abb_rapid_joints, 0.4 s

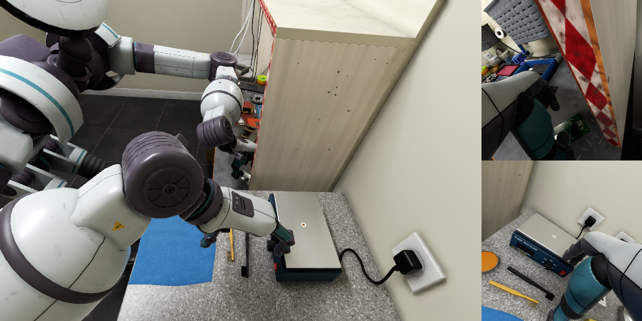R joints 64 81 -5 122 75 -83 32, 633 -458 225, 0 0 -100, 100 0 0, 119, tips 21 -14 152, 30 130 154, 6 130 155. L joints 118 15 -90 110 52 -115 135, 676 -89 33, 7 -5 -100, -71 -71 -1, 27, tips 24 -25 133, 25 -91 135, 9 -54 93. Torso joints 272. Camera 590 -657 647, 7 71 -70, 100 -3 8
T_ROB_R: MoveAbsJ [64.0,81.1,-4.8,121.9,74.7,-82.7,32.5], vmax, fine, tool0;
T_ROB_R: g_MoveTo 119.0;
T_ROB_R: Set_thumb [21.3,-13.5,151.9];
T_ROB_R: Set_index [30.0,129.5,153.6];
T_ROB_R: Set_middle [5.7,130.2,154.5];
T_ROB_L: MoveAbsJ [118.4,14.9,-90.4,110.2,52.0,-115.5,134.9], vmax, fine, tool0;
T_ROB_L: g_MoveTo 27.1;
T_ROB_L: Set_thumb [24.1,-25.1,133.1];
T_ROB_L: Set_index [24.7,-91.2,135.5];
T_ROB_L: Set_middle [8.8,-54.0,93.0];
Set_torso [272.1];

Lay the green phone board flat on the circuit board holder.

T_ROB_R: MoveAbsJ [63.6,81.2,-4.6,121.9,74.7,-82.4,32.5], vmax, fine, tool0;
T_ROB_L: MoveAbsJ [122.5,12.8,-97.5,107.8,57.3,-111.3,142.8], vmax, fine, tool0;
T_ROB_L: g_MoveTo 27.2;
T_ROB_L: Set_thumb [24.2,-25.0,133.1];
T_ROB_L: Set_index [24.7,-91.3,135.4];
T_ROB_L: Set_middle [8.8,-54.0,93.1];
Set_torso [272.9];
